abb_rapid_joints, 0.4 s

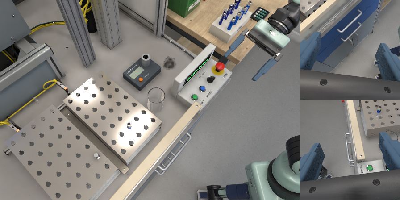R joints 18 -24 -36 96 36 91 73, 180 -409 1193, 64 52 -57, 68 -72 11, 94. L joints -10 -7 0 105 31 70 73, 292 60 1154, 5 -78 -63, -96 13 -24, 94. Torso joints 301. Camera 486 -64 1675, -6 -45 -89, -100 6 4
T_ROB_R: MoveAbsJ [18.5,-23.7,-35.9,95.8,35.7,90.5,73.0], vmax, fine, tool0;
T_ROB_R: g_MoveTo 94.0;
T_ROB_L: MoveAbsJ [-9.9,-6.6,0.1,105.3,31.2,69.9,73.0], vmax, fine, tool0;
T_ROB_L: g_MoveTo 94.0;
Set_torso [300.8];

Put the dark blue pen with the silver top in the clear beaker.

T_ROB_R: MoveAbsJ [22.6,-23.8,-35.8,98.4,33.3,92.2,70.8], vmax, fine, tool0;
T_ROB_L: MoveAbsJ [-6.9,-8.8,1.3,112.6,32.4,68.6,71.3], vmax, fine, tool0;
Set_torso [340.0];
